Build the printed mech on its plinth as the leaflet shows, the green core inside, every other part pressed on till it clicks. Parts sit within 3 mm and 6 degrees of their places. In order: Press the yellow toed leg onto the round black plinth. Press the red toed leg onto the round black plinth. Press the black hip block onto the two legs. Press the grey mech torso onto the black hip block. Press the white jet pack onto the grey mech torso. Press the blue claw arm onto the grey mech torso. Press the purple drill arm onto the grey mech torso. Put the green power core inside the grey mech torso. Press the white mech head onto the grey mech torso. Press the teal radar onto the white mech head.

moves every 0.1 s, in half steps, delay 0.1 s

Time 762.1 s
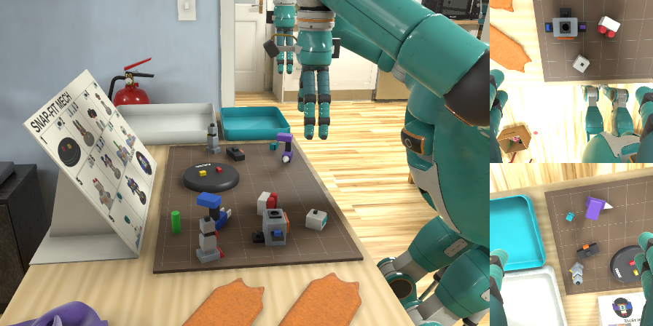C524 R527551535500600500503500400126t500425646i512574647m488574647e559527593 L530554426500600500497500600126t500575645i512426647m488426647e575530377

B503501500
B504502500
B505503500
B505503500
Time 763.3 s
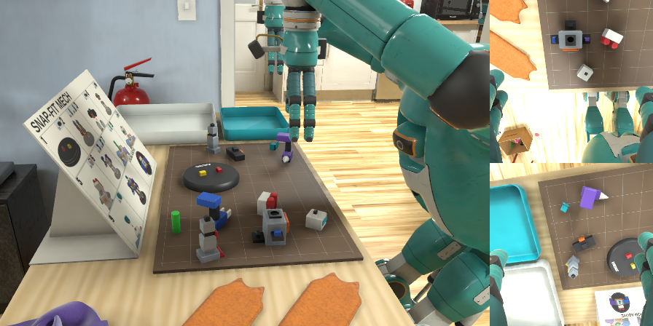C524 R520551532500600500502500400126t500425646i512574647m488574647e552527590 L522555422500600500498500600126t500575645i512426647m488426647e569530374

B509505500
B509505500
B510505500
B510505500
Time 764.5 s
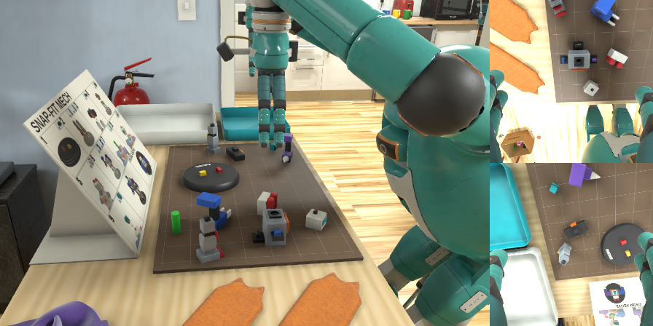C524 R508552525500600500502500400126t500425646i512574647m488574647e541527584 L511555416500600500498500600126t500575645i512426647m488426647e557530368

B506503500
B506503500
B505502500
B505502500
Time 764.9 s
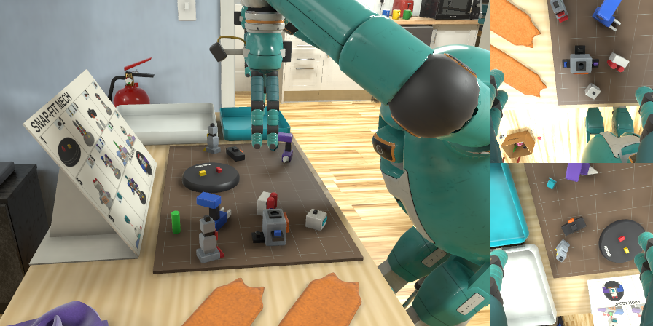C524 R505551524500600500502500400126t500425646i512574647m488574647e538527582 L508555414500600500498500600126t500575645i512426647m488426647e554530366

B504502500
B503502500
hold
B501500500
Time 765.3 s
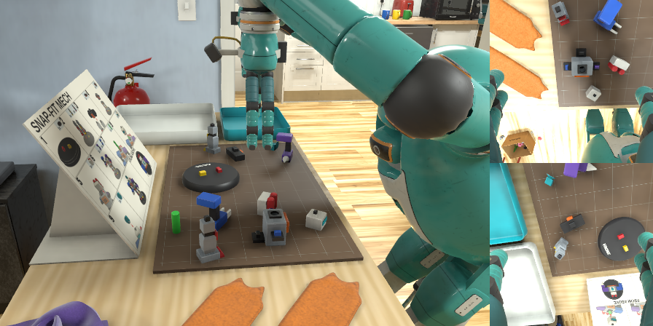C524 R503552523500600500502500400126t500425646i512574647m488574647e536527581 L506555413500600500498500600126t500575645i512426647m488426647e552530365

hold
hold
hold
hold
hold
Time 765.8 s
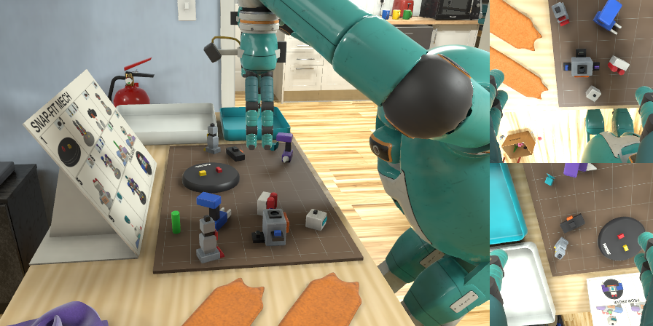C524 R503551523500600500502500400126t500425646i512574647m488574647e536527581 L506555414500600500498500600126t500575645i512426647m488426647e552530365

hold
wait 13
R496504501500494500500t500506500i500494500m500494500 L498504498500506500500t500494500i500506500m500506500
R492510503500490500500t500512500i500488500m500488500e503498504 L493508497500512500500t500488500i500512500m500512500e504496499
R490514504500488500500t500511500i500489500m500489500e505496507 L491512497500516500500t500488500i500512500m500512500e506494499
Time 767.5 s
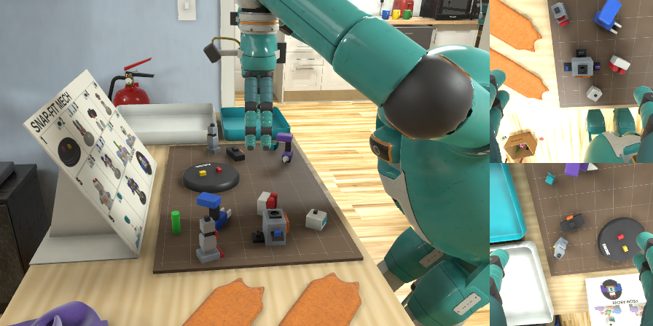C524 R503552523500600500505500400124t500429646i512570647m488570647e536527581 L506555413500600500501500600125t500572646i512430647m488430647e552530365

R490516504500486500500t500509499i500490499m500490499e505496507 L491512497500518500500t500490500i500511500m500511500e504496499
R489518504500486500500t500507500i500489500m500489500e503500506 L491516495500518500500t500493500i500511500m500511500e506496497
R485522505500486500500t500506500i500489500m500489500e503502506 L489520494500518500500t500495500i500511500m500511500e508494497
R483524505500484500500t500506500i500488500m500488500e505498505 L487522494500518500500t500495500i500511500m500511500
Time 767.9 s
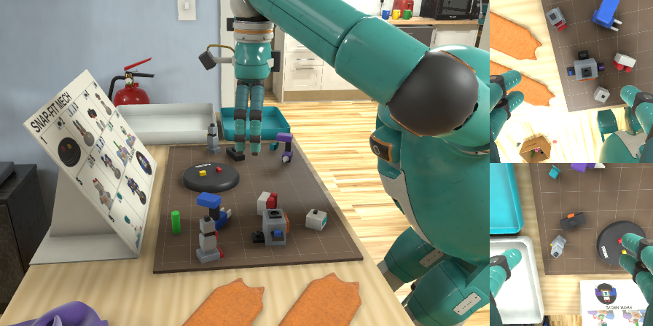C524 R500556524500600500515500401098t500441646i512556647m488556647e537527582 L504558412500600500514500599097t500559646i512445647m488445647e553529365

R483526507500482500500t500507500i500489500m500489500e507494507 L485522495500520500500t500494500i500511500m500511500
R483526507500482500500t500507500i500489500m500489500e507494507 L484524493500522500500t500492500i500511500m500511500
R481528505500484500500t500508500i500495500m500495500 L483528493500520502500t500492500i500504500m500504500
R481528505500484500500t500508500i500495500m500495500 L483528493500520500500t500491500i500505500m500505500
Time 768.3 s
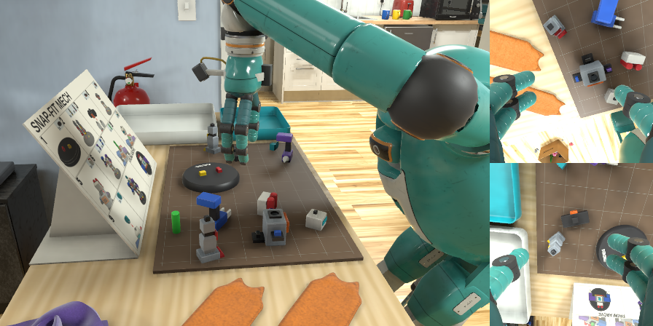C524 R497562526500600500528500404077t500449646i512543647m488543647e538526583 L501564411500600500529500596077t500551646i512457647m488457647e553530364

R479530508500482500500t500509500 L483526493500522500500t500491500
R479532508500482502500t500500499 L483528495500522500500t500501500
R479532508500482502500t500510499i500488499m500488499 L483528495500522500500t500490499i500511499m500511499
R479532508500482500500t500501500i500499500m500499500 L483530493500522500500t500496500i500501500m500501500
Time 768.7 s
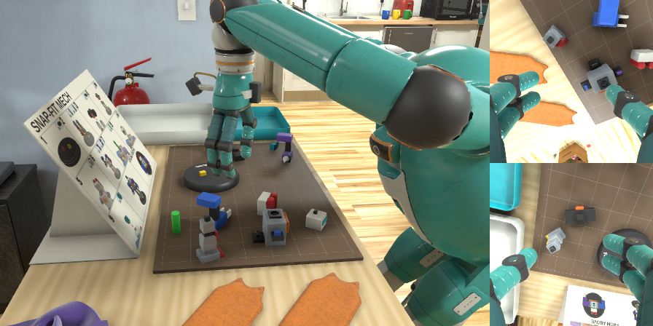C524 R492568527500600500540500409067t500455645i512539647m488539647e537529584 L497570410500600500544500590067t500545646i512461647m488461647e552533364

R477532508500482500500t500513499i500493499m500493499 L481528493500522502500
R477530506500482500500t500500501i500505500m500505500 L481528493500522502500
R479528506500482500500t500499500 L483526495500522500500
R479528508500482500500 L483526493500522500500
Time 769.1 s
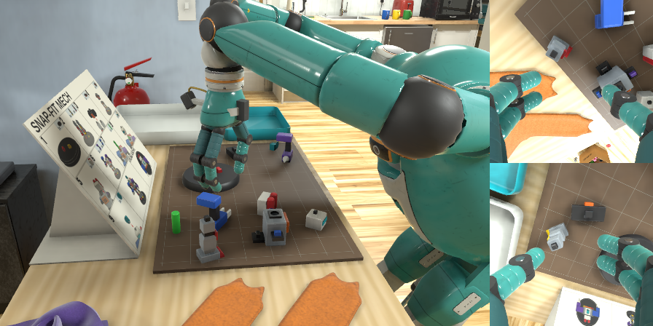C524 R487575529500600500553500415055t500463646i512535646m488535646e535533583 L493576408500600500558500581061t500540646i512462647m488462647e551536364

R481528507500482500500 L483524493500520500500
R483526505498482500500 L485524495500520500500
R485524505500484502500 L485524495500520500500
R485522505500484502500 L485522495500520500500
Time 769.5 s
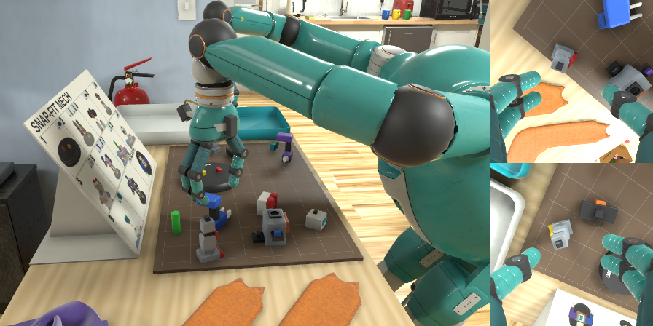C524 R483581530500600500564500423062t500460645i512538646m488538646e534536583 L489581407500600500570500571061t500540646i512462647m488462647e549538365

R485520505500484500500 L487522494500520500500
R487520506500486500500 L489518494500518500500
R489518506500486500500 L489516496500516502500
R490514504500488500500 L491512497500516502500
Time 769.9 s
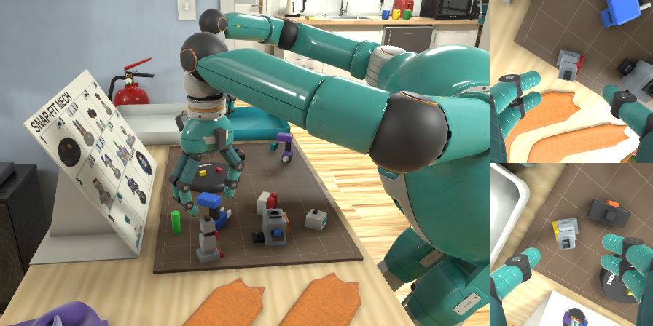C524 R480585531500600500572500431062t500460645i512539646m488539646e533539583 L486585406501600500580499560061t500540646i512462647m488462647e548541365

R492510503500488500500 L493510497500514500500
R496506501 L496506499500508500500
hold
hold
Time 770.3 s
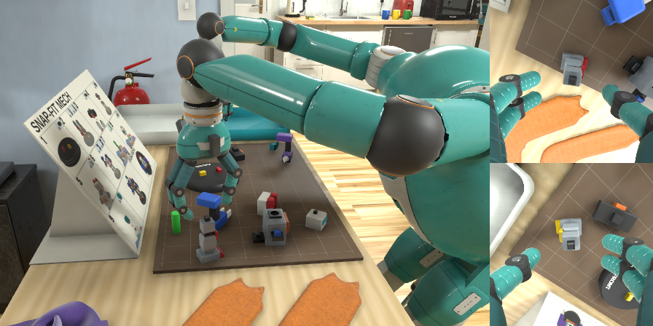C524 R479587532500600500577500436062t500460645i512539646m488539646e533540582 L485587405500600500584500554061t500540646i512462647m488462647e547542366

hold
R500508500t500505500i500495500m500495500 L500506500500504500500t500495500i500505500m500505500
R498516500 L500514500500506500500
R498522500t500505500i500495500m500495500 L500522500500508500500t500495500i500505500m500505500
R500526500t500505500i500495500m500495500 L500524500500508500500t500499500i500501500m500501500
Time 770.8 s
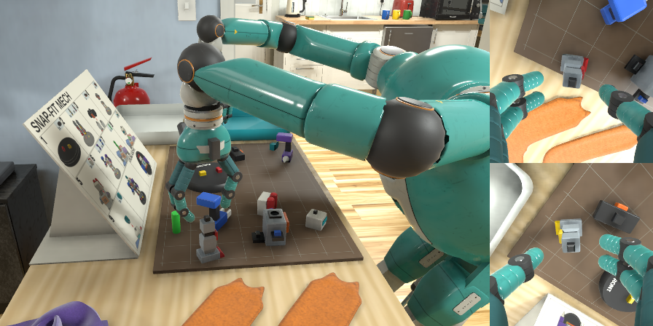C524 R479589532500600500576500436054t500464645i512535646m488535646e532541583 L485589405500600500586500551054t500536646i512465647m488465647e547542365

R500530500t500507499i500495499m500495499 L500530498500508500500t500492498i500506499m500506499
R498532500t500503500i500498500m500498500 L500532498500508500500t500497500i500503500m500503500
R498536500t500507498i500494499m500494499 L500536500500506500500t500492498i500506499m500506499e500508498
R500536500t500499501i500500501m500500501 L500536502500504500500t500501500i500500501m500500501e502506498
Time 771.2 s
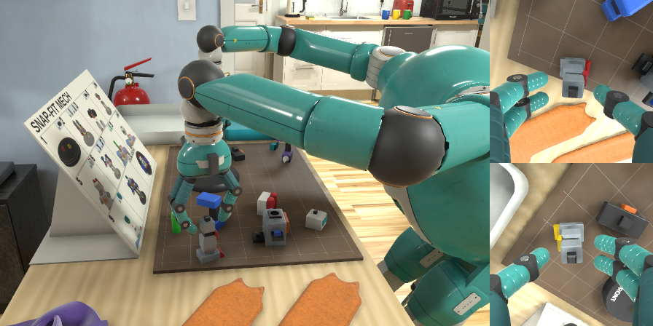C524 R478596532500600500576500436045t500469645i512531646m488531646e532543583 L485596405500600500589500546045t500531645i512469647m488469647e547545365

R500536500 L500534502i500499500m500499500
R500534500498500502500t500497501 L500534502
R500534498i500501500m500501500 L500534502
R500528500 L500528500
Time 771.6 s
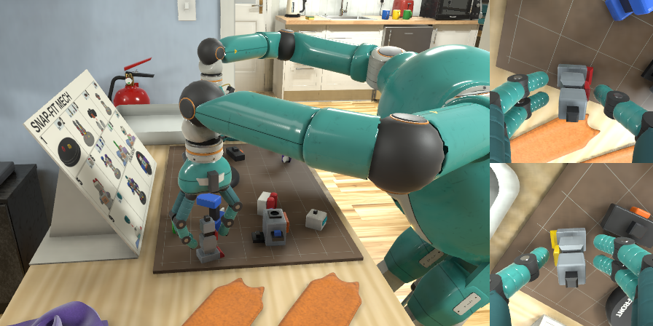C524 R478604532500600500576500436045t500468646i512530647m488530647e532547584 L485604406500600500589500545045t500532645i512469647m488469647e547547364

R500522500 L500522500
R500518500 L500518500
hold
L500502500
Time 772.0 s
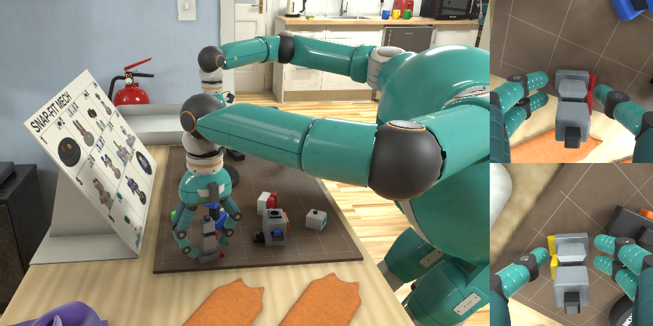C524 R478608532499600500576500436045t500468646i512530647m488531647e532549584 L485608406500600500589500545046t500532645i512469647m488469647e547549364

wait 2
Rt500505500i500495500m500495500 Lt500496500i500505500m500505500
hold
Rt500505500i500495500m500495500 Lt500496500i500505500m500505500
Rt500505500i500495500m500495500 Lt500496500i500505500m500505500
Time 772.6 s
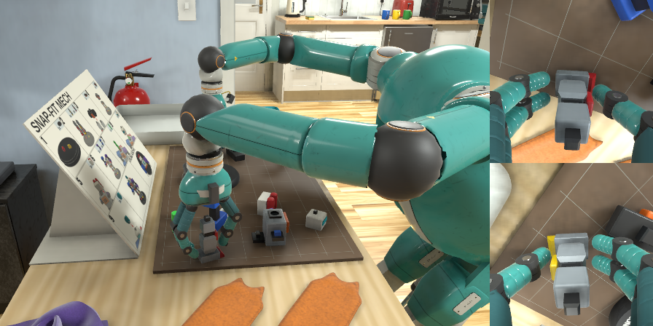C524 R478608532499600499576500436039t500472646i512527647m488528647e532549584 L485608406500600500589500545040t500529645i512472647m488472647e547549364

Rt500505500i500495500m500495500 Lt500496500i500505500m500505500
Rt500505500i500495500m500495500 Lt500496500i500505500m500505500
Rt500505500i500495500m500495500 Lt500496500i500505500m500505500
Rt500505500i500495500m500495500 Lt500496500i500505500m500505500
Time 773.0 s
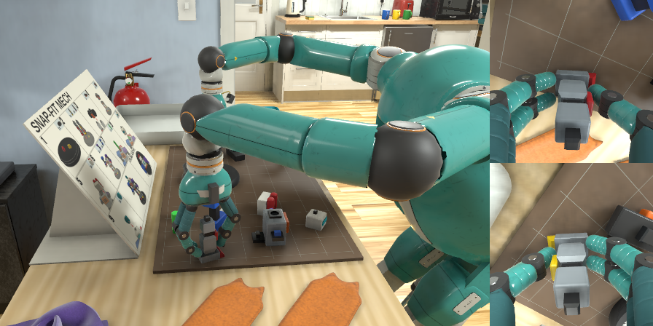C524 R478608532499600499576500436028t500477646i512522647m488522647e532549584 L485608406500600500589500545030t500525645i512477647m488477647e547549364

Rt500505500i500495500m500495500 Lt500496500i500505500m500505500
Rt500501500i500499500m500498500 Lt500496500i500505500m500505500
Rt500511496i500491497m500491497 Lt500501500i500501500m500501500
Rt500523489i500482493m500482493 Lt500489496i500508497m500509497
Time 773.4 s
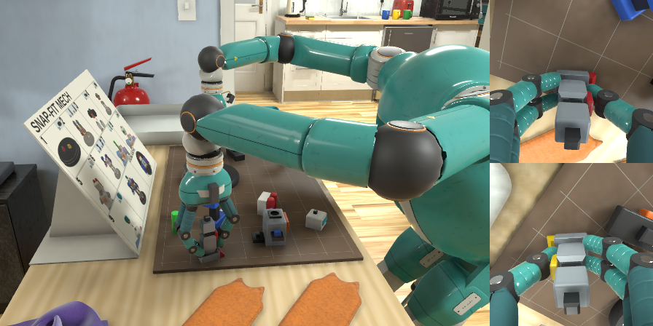C524 R478608531499600499576500436022t500480646i512519647m488519647e532549584 L485608406500600500589500545022t500521645i512482647m488482647e547549364

Rt500531483i500475489m500475489 Lt500478490i500517493m500517493
Rt500529484m500476489 Lt500470484i500523489m500524489
Ri500475489m500475489 Lt500472486i500523489
Li500524489m500524489
